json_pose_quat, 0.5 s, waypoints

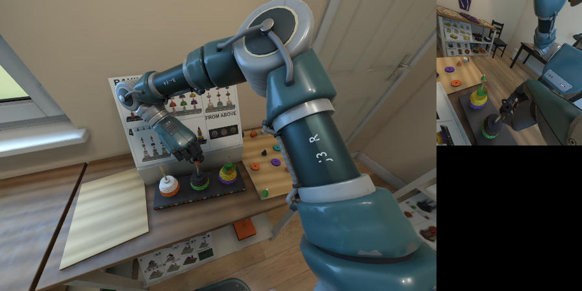R 450 -29 953, 1 -25 -97, -85 -51 12, 10, tips 15 29 124, 16 64 125, 7 44 66, -10 42 59, -21 41 54. Base. Head -14 43. Camera 134 -22 1281, 71 -18 -69, -25 -97 0
{"arm": {"position": [0.450, -0.029, 0.953], "rotation": [0.108, 0.866, -0.484, 0.068], "gripper": 0.010, "thumb": [0.015, 0.029, 0.124], "index": [0.016, 0.064, 0.125], "middle": [0.007, 0.044, 0.066], "ring": [-0.010, 0.042, 0.059], "little": [-0.021, 0.041, 0.054]}, "base": [0.000, 0.000, 0.000], "head": [-0.251, 0.752]}

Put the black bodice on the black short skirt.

{"arm": {"position": [0.449, -0.027, 0.945], "gripper": 0.000, "thumb": [0.016, 0.036, 0.123], "index": [0.016, 0.058, 0.124], "middle": [0.007, 0.044, 0.067], "ring": [-0.010, 0.041, 0.059]}}
